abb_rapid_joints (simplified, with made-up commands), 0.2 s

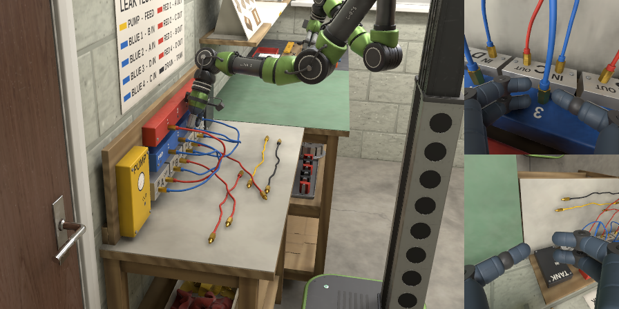R joints 44 -13 138 -2 -101 -136, 329 -380 1144, 23 38 -90, -16 92 35, 25, tips 0 -22 130, 12 20 131, -12 20 130. L joints -14 23 68 -27 -86 -69, 646 106 986, 24 -25 -94, 0 97 -26, 23, tips 0 20 129, 12 -20 130, -12 -19 130. Torso joints 836. Base. Camera 191 1701 1614, 18 -90 -40, -98 -20 2
T_ROB_R: MoveAbsJ [43.9,-12.8,137.9,-1.6,-100.8,-135.8], v10, fine, tool0;
T_ROB_R: g_MoveTo 24.6;
T_ROB_R: Set_thumb [0.0,-21.6,129.8];
T_ROB_R: Set_index [11.5,20.2,130.5];
T_ROB_R: Set_middle [-11.5,20.1,130.4];
T_ROB_L: MoveAbsJ [-13.9,23.1,67.6,-27.4,-85.9,-68.6], v10, fine, tool0;
T_ROB_L: g_MoveTo 22.5;
T_ROB_L: Set_thumb [0.0,20.2,129.0];
T_ROB_L: Set_index [11.5,-19.6,130.5];
T_ROB_L: Set_middle [-11.5,-19.2,130.3];
Set_torso [836.4];
Set_base [0.0,0.0,0.0];

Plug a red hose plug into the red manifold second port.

T_ROB_R: g_MoveTo 24.8;
T_ROB_R: Set_thumb [0.0,-21.9,129.4];
T_ROB_R: Set_index [11.5,20.6,130.4];
T_ROB_R: Set_middle [-11.5,20.8,130.1];
T_ROB_L: MoveAbsJ [-13.9,21.8,70.8,-27.3,-87.6,-69.5], v80, fine, tool0;
T_ROB_L: g_MoveTo 23.0;
T_ROB_L: Set_thumb [0.0,20.5,129.1];
T_ROB_L: Set_index [11.5,-19.8,130.4];
T_ROB_L: Set_middle [-11.5,-19.3,130.4];
Set_base [0.2,0.1,0.0];
